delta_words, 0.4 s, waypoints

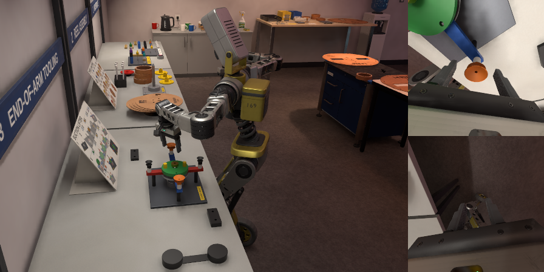R 156 691 2178, 0 100 0, 95 0 33, 42. L -132 757 1457, 13 98 17, -78 0 62, 80. Base. Camera 877, 1 43 90, 100 -2 0

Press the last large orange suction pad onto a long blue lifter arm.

R right 0 L up 20 near 3 tipaway 0 B500500500
